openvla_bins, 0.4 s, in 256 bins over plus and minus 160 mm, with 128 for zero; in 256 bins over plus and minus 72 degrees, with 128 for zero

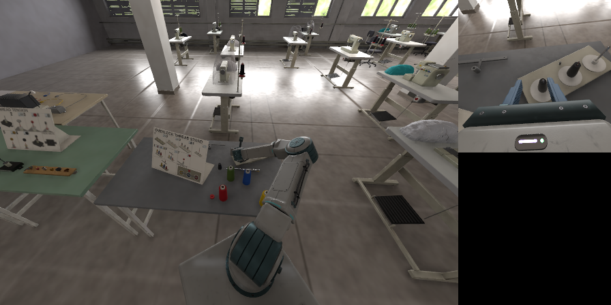R 72 -11 1083, 7 -10 99, 100 6 -6, 52. Base. Head -27 44. Camera 868, 0 -72 -70

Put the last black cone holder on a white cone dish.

103 127 112 128 94 94 130 128 128 128 128 128
